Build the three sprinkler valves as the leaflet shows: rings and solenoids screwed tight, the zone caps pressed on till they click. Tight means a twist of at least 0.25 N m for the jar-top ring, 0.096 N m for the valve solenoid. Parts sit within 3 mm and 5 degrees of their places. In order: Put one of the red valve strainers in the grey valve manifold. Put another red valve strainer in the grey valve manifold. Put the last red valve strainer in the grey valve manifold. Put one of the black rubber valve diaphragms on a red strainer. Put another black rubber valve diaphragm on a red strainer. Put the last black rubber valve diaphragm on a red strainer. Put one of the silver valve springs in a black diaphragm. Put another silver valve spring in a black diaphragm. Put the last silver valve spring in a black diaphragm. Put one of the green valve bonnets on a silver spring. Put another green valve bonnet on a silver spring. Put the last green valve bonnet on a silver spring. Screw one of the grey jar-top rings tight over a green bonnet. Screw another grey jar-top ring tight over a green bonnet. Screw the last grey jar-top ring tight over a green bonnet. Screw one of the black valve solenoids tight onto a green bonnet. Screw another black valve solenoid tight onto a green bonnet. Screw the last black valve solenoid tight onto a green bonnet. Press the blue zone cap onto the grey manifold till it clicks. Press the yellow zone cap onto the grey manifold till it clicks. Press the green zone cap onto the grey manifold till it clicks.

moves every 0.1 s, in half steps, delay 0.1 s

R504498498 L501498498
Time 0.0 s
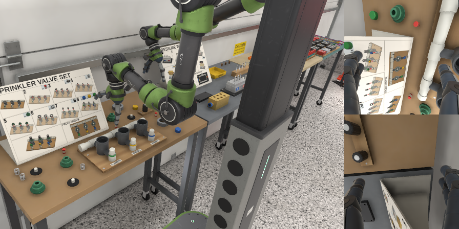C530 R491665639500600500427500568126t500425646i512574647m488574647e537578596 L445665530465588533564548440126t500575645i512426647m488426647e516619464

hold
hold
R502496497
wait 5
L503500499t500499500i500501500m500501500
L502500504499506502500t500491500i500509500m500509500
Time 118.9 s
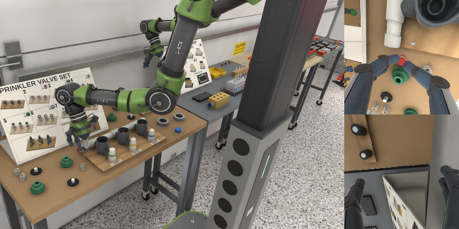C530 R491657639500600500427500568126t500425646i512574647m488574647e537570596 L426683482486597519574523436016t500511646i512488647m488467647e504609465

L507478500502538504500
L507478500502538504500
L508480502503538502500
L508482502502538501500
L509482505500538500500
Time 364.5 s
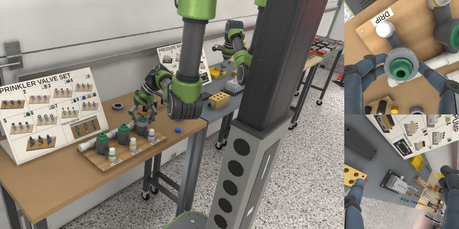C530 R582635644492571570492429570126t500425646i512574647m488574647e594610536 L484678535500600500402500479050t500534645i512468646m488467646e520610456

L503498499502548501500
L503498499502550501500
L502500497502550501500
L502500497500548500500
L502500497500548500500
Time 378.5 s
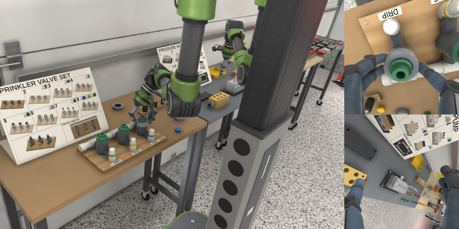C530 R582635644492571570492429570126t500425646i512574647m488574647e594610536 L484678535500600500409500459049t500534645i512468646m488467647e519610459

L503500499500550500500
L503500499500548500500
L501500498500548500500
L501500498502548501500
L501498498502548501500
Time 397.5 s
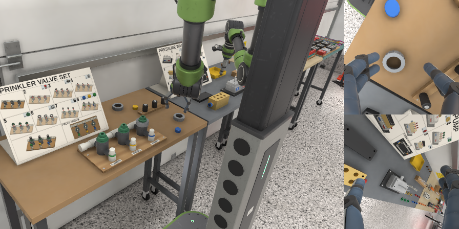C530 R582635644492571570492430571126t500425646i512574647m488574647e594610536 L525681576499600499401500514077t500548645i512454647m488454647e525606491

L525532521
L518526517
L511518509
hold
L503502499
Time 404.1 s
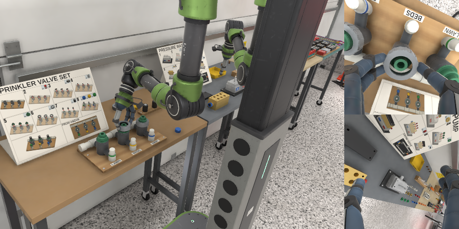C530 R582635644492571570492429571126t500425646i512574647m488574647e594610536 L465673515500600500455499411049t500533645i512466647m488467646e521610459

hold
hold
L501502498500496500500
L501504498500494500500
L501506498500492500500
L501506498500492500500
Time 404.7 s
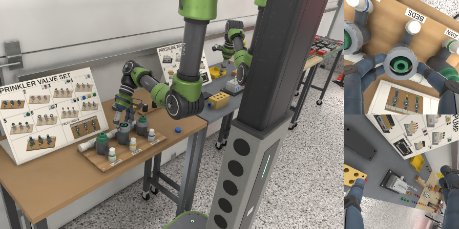C530 R582635644492571570492429571126t500425646i512574647m488574647e594610536 L465674515500600500458500409049t500533645i512466647m488467646e520610459

L502508497500494500500
L500508496500494500500
hold
hold
hold
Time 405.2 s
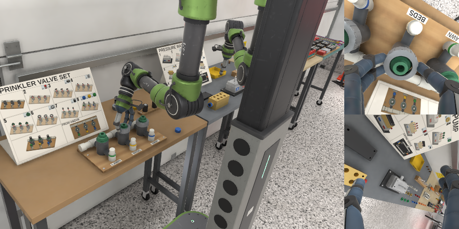C530 R582635644492571570492429570126t500425646i512574647m488574647e594610536 L465675514500600500462500408049t500533645i512466647m488467646e520610460

hold
L502500501
L503502502
hold
L503504499
L501504498
L501506498
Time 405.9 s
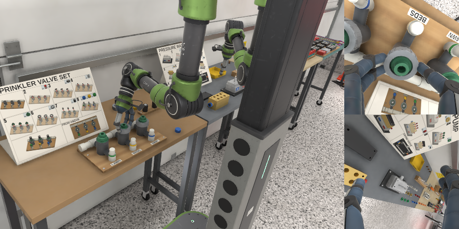C530 R582635644492571570492429570126t500425646i512574647m488574647e594610536 L465676515500600499462499408049t500533645i512467647m488467646e520610460

hold
hold
hold
L499504497500508500500
L499504497500518500500
L501504498500530500500
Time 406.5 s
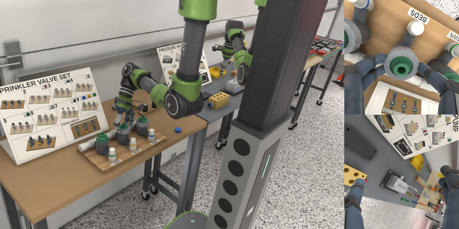C530 R582635644492571570492429570126t500425646i512574647m488574647e594610536 L465676515500600500461500408049t500534645i512467647m488468646e520610460

L501504498500538500500
L501504498500546500500
L502504497499548502500
L502504497499550502500
L501504498499550502500
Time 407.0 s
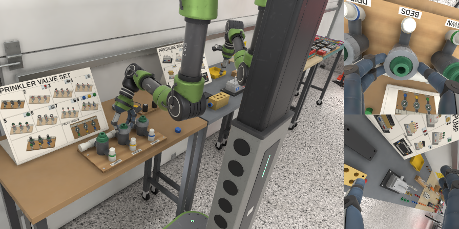C530 R582635644492571570492429570126t500425646i512574647m488574647e594610536 L465676515500600500439500421049t500534645i512467647m488468646e522610457

L502502497500550500500
L502502497500550500500
L502502497500550500500
L502504497500550500500
L502504497499550502500
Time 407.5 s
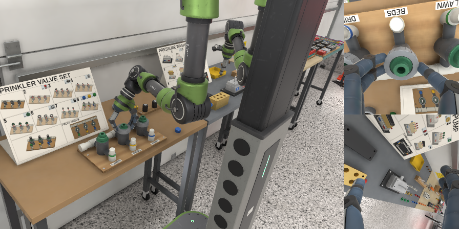C530 R582635644492571570492429570126t500425646i512574647m488574647e594610536 L465676515500600500414500449049t500534645i512467647m488468646e526610451

L502504497501550503500
L502504497502550501500
L500504496500550500500
L500504496500550500500
L502504497499550502500
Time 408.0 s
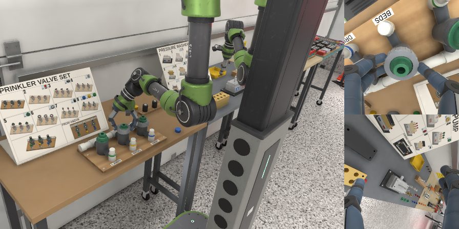C530 R582635644492571570492429570126t500425646i512574647m488574647e594610536 L465676515500600500402500478049t500534645i512467647m488468646e529609447

L502504497500550500500
L500504496500548500500
L500504496502548501500
L500504496502550501500
L502504497500550500500
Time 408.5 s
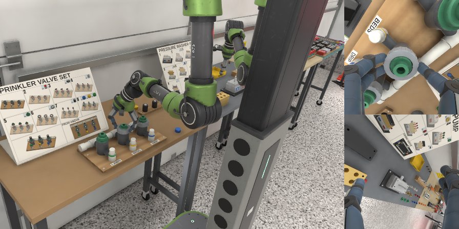C530 R582635644492571570492429570126t500425646i512574647m488574647e594610536 L465676515500600500401500512049t500534645i512467647m488468646e532608443

L500504496500550500500
L500504496500550500500
L500504496502548501500
L500504496501542503500
L500504496501534503500
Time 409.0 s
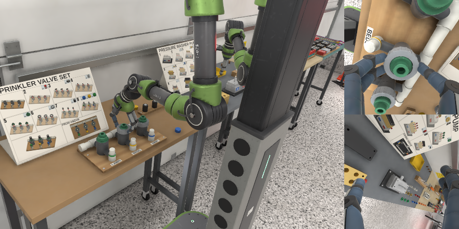C530 R582635644492571570492429570126t500425646i512574647m488574647e594610536 L465676515500600500411500545049t500534645i512467647m488468646e536607442

hold
L500504496500512500500
hold
hold
hold
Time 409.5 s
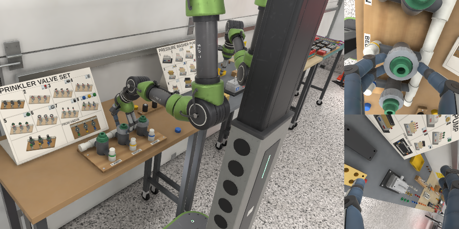C530 R582635644492571570492429570126t500425646i512574647m488574647e594610536 L465676515500600500419500558049t500534645i512467647m488468646e537606442

hold
L500502496t500493499i500506499m500505499
L500500496500498500500t500499500i500501500m500501500
L499498495500484500500t500501500i500499500m500499500
L500500496500466500500t500502500i500497500m500497500
L500500496500438500500t500503500i500496500m500496500
L501500498500414500500t500507500i500492500m500491500
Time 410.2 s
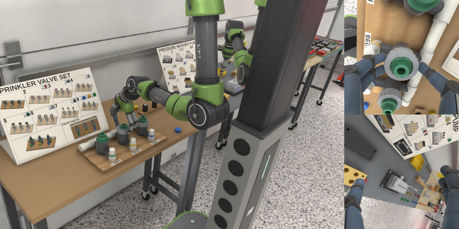C530 R582635644492571570492430571126t500425646i512574647m488574647e594610536 L465676514500600500413500549055t500537645i512465647m488466646e536607442

L500498500499394502500t500508500m500493500
L497498501499380502500t500505500
L497498501499370502500
L499498502499366502500
L499498502499370502500t500499500
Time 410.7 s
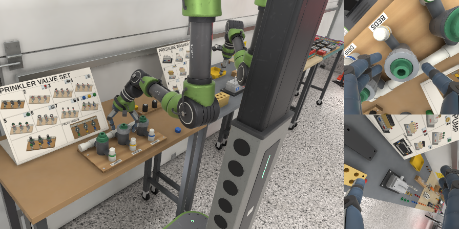C530 R582635644492571570492429570126t500425646i512574647m488574647e594610536 L465676514501600500401501483069t500544645i512458647m488458646e529609446

L499496502499376502500
L501498498497396501500
L501498498498416499500
L502500497498440499500
L501500498498458499500
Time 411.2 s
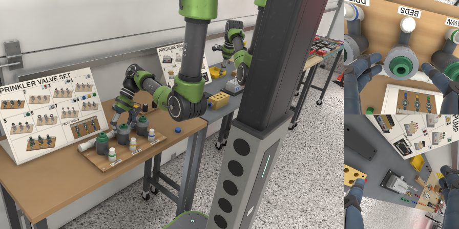C530 R582635644492571570492430571126t500425646i512574647m488574647e594610536 L465676515499600500445500417068t500543645i512458647m488458646e522610457

L501500498498476499500
hold
hold
hold
hold
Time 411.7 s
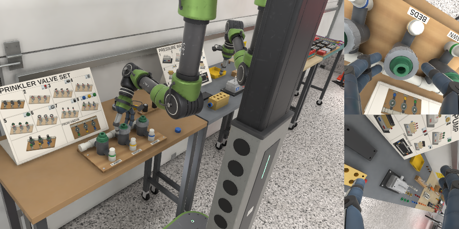C530 R582635644492571570492429570126t500425646i512574647m488574647e594610536 L465676515499600499462499408068t500543645i512458647m488458646e520610460

Lt500491500i500508500m500508500
Lt500488500i500512500m500512500
Lt500488500i500512500m500512500
Lt500492501i500512500m500512500
Lt500498500i500502500m500502500
Lt500492499i500505499m500505499
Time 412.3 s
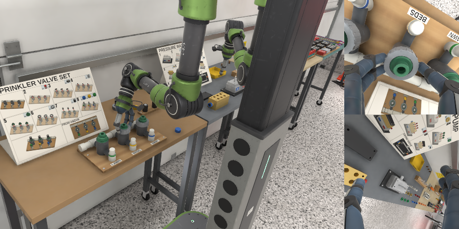C530 R582635644492571570492429570126t500425646i512574647m488574647e594610536 L465676515500600499461499408051t500535646i512467647m488467647e520610460

Lt500487497i500508498m500508498
Lt500485496i500510497m500510497
L502500497500504500500t500485496i500511497m500511497
L501498498500512500500
L501498498500522500500t500486497m500512498
L501498498500534500500
L503498499500542500500
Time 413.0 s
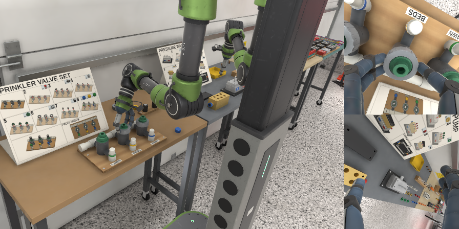C530 R582635644492571570492429570126t500425646i512574647m488574647e594610536 L465676515500600499457499410050t500534645i512467646m488467646e520610459

L503498499502548501500
L503498499502548501500
L502498497500548500500
L501498498500548500500
L502498497500550500500
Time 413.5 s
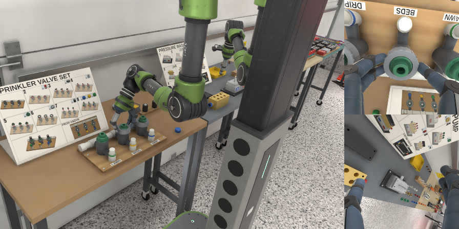C530 R582635644492571570492429570126t500425646i512574647m488574647e594610536 L465676515500600500431499428050t500534645i512467646m488467646e523610455

L502498497500550500500
L502498497500550500500
L502498497500548500500
L502498497502548501500
L504500498502548501500
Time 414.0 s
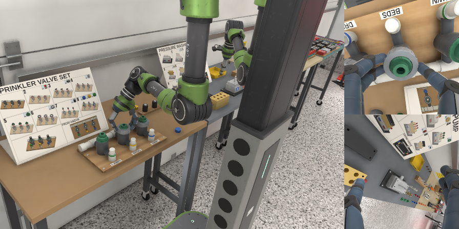C530 R582635644492571570492429571126t500425646i512574647m488574647e594610536 L465676515500600499410500456050t500534645i512467646m488467646e526609450

L504500498502550501500
L504500498500550500500
L502498497500548500500
L502498497500548500500
L502498497500548500500
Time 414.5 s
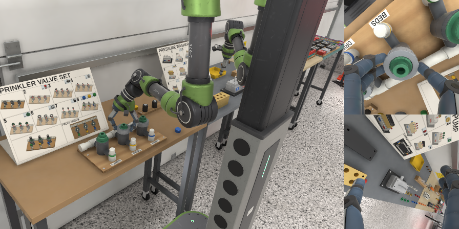C530 R582635644492571570492429570126t500425646i512574647m488574647e594610536 L465676515500600500401500489050t500534645i512467646m488467646e529608445

L502498497500550500500
L502500497500550500500
L502500497500548500500
L502500497501548498500
L502500497501548498500
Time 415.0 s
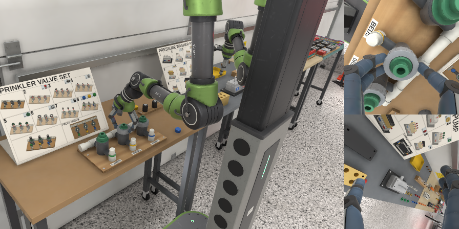C530 R582635644492571570492429570126t500425646i512574647m488574647e594610536 L465677515500600500403500523050t500534645i512467646m488467646e533607442

L501500494501550498500
L501500494502546501500
L501500494502538501500
L502500497500526500500
L500500496500514500500
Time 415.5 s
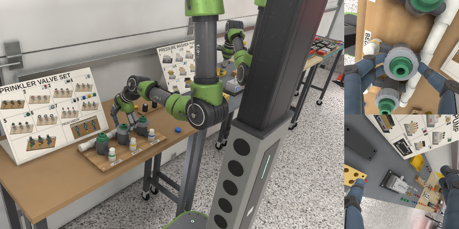C530 R582635644492571570492430571126t500425646i512574647m488574647e594610536 L465677515500600500415500553050t500534645i512467646m488467646e537607442

hold
hold
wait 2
L503500495t500493499i500505499m500506499
Lt500501500i500501500m500501500
Lt500501500i500498500m500498500
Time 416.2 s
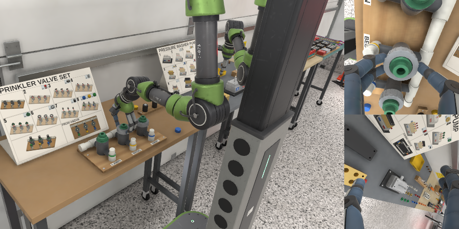C530 R582635644492571570492430571126t500425646i512574647m488574647e594610536 L465677515499600500419499558050t500534645i512467646m488467646e537606442

Lt500502500i500497500m500497500
Lt500503500i500496500m500496500
L502500497t500507500i500492500m500492500
Lt500507500
Lt500504500
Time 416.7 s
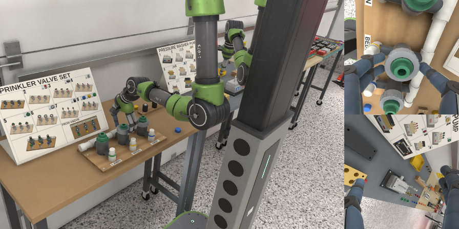C530 R582635644492571570492429570126t500425646i512574647m488574647e594610536 L465677514500600500419500558060t500539645i512463646m488462646e537606442

hold
hold
L501498498500492500500
L501498498500476500500
L501498498500452500500
L500500500500428500500
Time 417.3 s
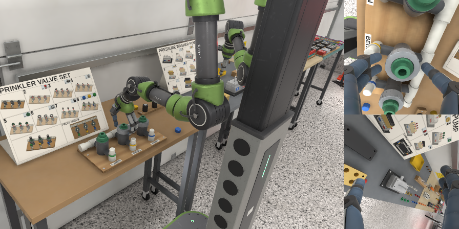C530 R582635644492571570492429570126t500425646i512574647m488574647e594610536 L465677514500600500416500554068t500543645i512458646m488458646e537606442

L500500500500404500500
L499500502499386502500
L499498502501374503500
L497496501501368503500
L497496501499368502500
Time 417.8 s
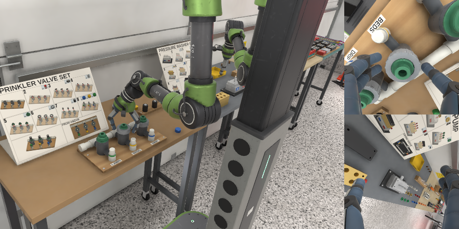C530 R582635644492571570492429570126t500425646i512574647m488574647e594610536 L465677514501600500400501492068t500543645i512458646m488458646e530608445

L498498499497372501500
L500498500498384499500
L500498500498404499500
L501498498498428499500
L501498498498450499500
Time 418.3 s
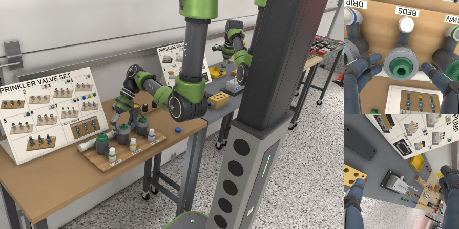C530 R582635644492571570492430571126t500425646i512574647m488574647e594610536 L465677515499600500445500416068t500543645i512458646m488458646e521610458

L502498497498468499500
hold
hold
hold
hold
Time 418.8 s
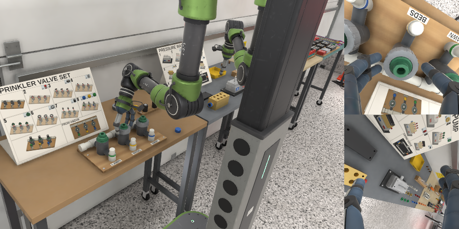C530 R582635644492571570492429570126t500425646i512574647m488574647e594610536 L465676514500600499461499408068t500543645i512458646m488458646e520610460

Lt500496500i500504500m500504500
Lt500488500i500512500m500512500
Lt500488500i500512500m500512500
Lt500488500i500512500m500512500
Lt500499500i500501500m500501500
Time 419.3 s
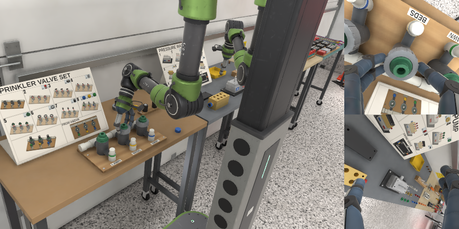C530 R582635644492571570492429570126t500425646i512574647m488574647e594610536 L465676515500600499461499408052t500534646i512466647m488466647e520610460

Lt500495499i500504499m500503499
Lt500489497i500508498m500507498
Lt500486497i500511498m500510498
hold
L501500498500508500500t500487497i500512498m500511498
L501500498500516500500
L501500498500528500500
L503500499500538500500
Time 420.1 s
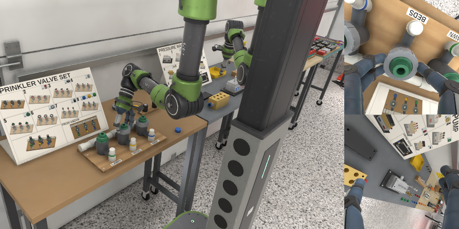C530 R582635644492571570492429570126t500425646i512574647m488574647e594610536 L465677514500600499458499409050t500533645i512466647m488467646e520610460

L503500499500546500500
L503500499500548500500
L503500499500550500500
L502500497502548501500
L502500497502548501500
